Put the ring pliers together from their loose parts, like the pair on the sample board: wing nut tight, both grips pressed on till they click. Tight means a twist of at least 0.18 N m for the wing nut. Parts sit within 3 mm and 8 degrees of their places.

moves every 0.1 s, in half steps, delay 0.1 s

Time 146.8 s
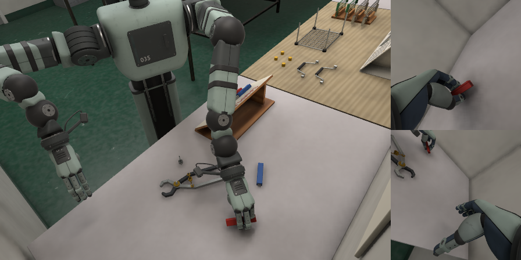C544 R409644354500600500548500412081t513490603i518589604m503589605r489590602e339583409 L511667330508595469474532591004t513469603i520452605m505451604r492465550e512582420

L503500495532500509500
L503500495532500509500t500499500i500501500
L503500497532500509500t500499500i500501500m500499500
L503500497532500509500t500502500i500498500m500497500
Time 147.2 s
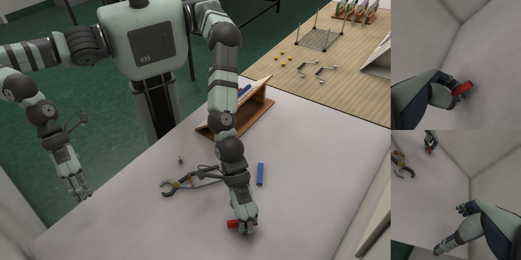C544 R409644354500600500548500412081t513490603i518589604m503589605r489590602e339583409 L512668329502600493473507596005t513469603i520452605m505451604r492465550e509585419

L505500496528498508500t500503500
L505496496519498509500e462594499
L500494500514500506500t500501500i500498500e481584506
L495494506509500501500i500498500r500500501
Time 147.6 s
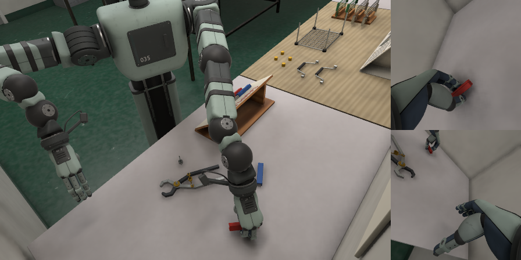C544 R409644354500600500548500412081t513490603i518589604m503589605r489590602e339583409 L513668328496599511473488595010t512472603i520450605m505448604r492465550e502600418

Lt500502500i500497500m500499500r500501503
L502496508500500500500t500502501m500499501
Lt500502501i500498501m500498501r500501504
Lt500502501r500500503
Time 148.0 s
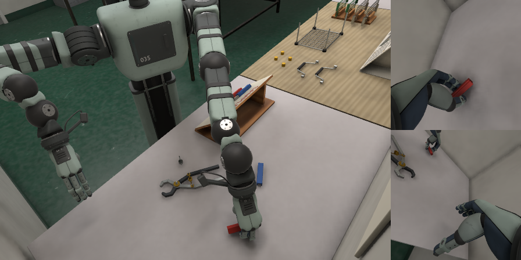C544 R409644354500600500548500412081t513490603i518589604m503589605r489590602e339583409 L512668328496599514473485595014t512473604i520447605m505447605r492466552e502606419

hold
hold
hold
hold
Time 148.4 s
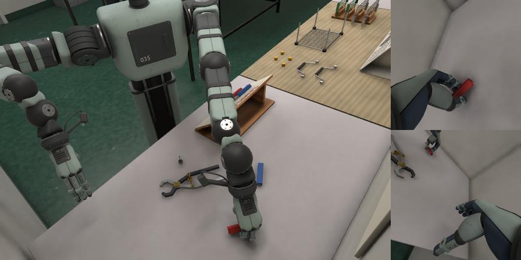C544 R409644354500600500548500412081t513490603i518589604m503589605r489590602e339583409 L512668328496599514473485595016t512475605i520447605m505446605r492466555e502606419

L508500504490498501500i500499500
L502500508487500498500e506446494
L493500513487502493500e513452496
L495500512486502494500e527458500
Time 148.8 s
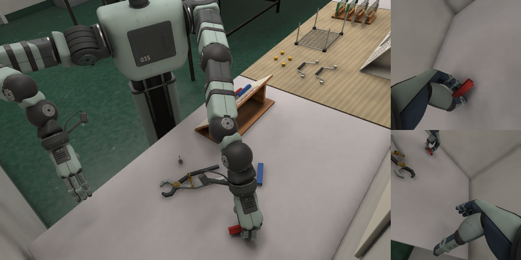C544 R409644354500600500548500412081t513490603i518589604m503589605r489590602e339582408 L512668328497600508473492596016t512475605i520446605m505446605r492466555e503599418

L497498509481502493500e535460504
L497498509479500494500
L499498509477500495500
L499498509477500495500t500502500i500499500m500498500
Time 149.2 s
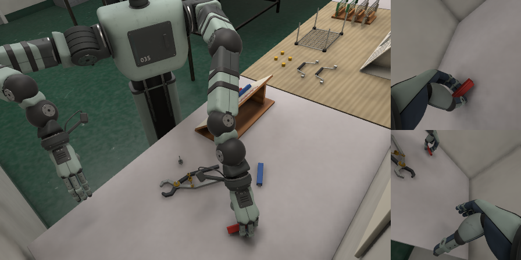C544 R409644354500600500548500412081t513490603i518589604m503589605r489590602e339583409 L512668329502600494473506596016t512475605i520446605m505446605r492466555e510590419

L499498509
L499500509498500501500i500499500
L499500509503500501500t501505500i500497500m500498500
L499500509
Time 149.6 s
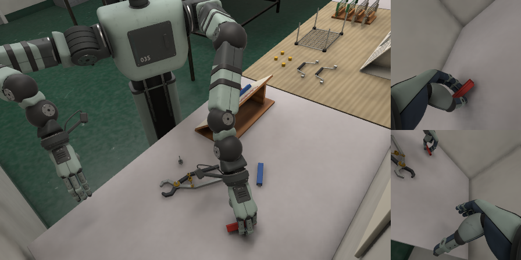C544 R409644354500600500548500412081t513490603i518589604m503589605r489590602e339583409 L511668330504599487473514595019t512476604i520445605m505444605r492466555e513586420

Lr500500501
Lt500504500
hold
L501500504
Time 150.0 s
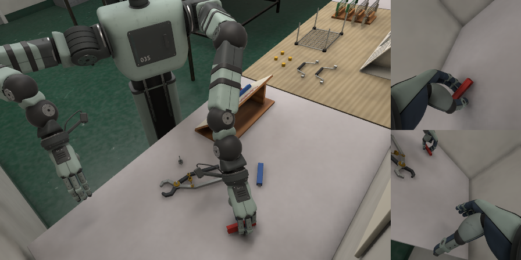C544 R409644354500600500548500412081t513490603i518589604m503589605r489590602e339583409 L511668330503599487473513595024t513479604i520442605m505443605r492466556e513586420

Lt500502501
hold
hold
L500498506
